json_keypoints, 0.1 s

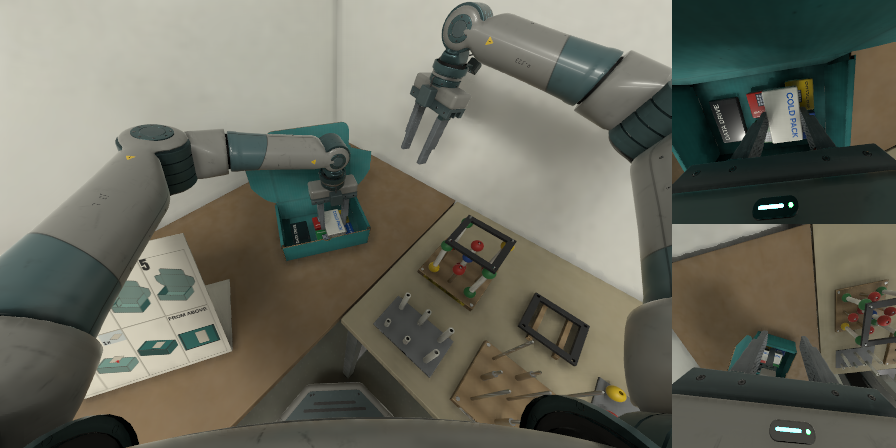R 682 -229 256, -3 14 -99, -92 -38 -3, 60. L 634 -12 31, 0 0 -100, 23 -97 0, 57. Base. Head -2 50. Camera 134 -4 625, 64 -2 -77, -4 -100 0
{"right": {"points": [685.7, -246.4, 374.3, 719.0, -214.2, 256.6, 645.1, -244.8, 254.5]}, "left": {"points": [634.0, -12.6, 150.9, 643.2, -50.0, 30.9, 625.8, 25.1, 30.9]}, "base": [0.0, 0.0, 0.000], "head": [-0.036, 0.872]}

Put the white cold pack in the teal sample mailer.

{"right": {"points": [686.3, -246.6, 373.8, 719.5, -214.3, 256.1, 645.5, -245.0, 254.1]}, "left": {"points": [633.2, -12.5, 149.9, 643.5, -56.7, 29.9, 623.7, 32.2, 30.0]}, "base": [-0.1, 0.1, 0.000]}
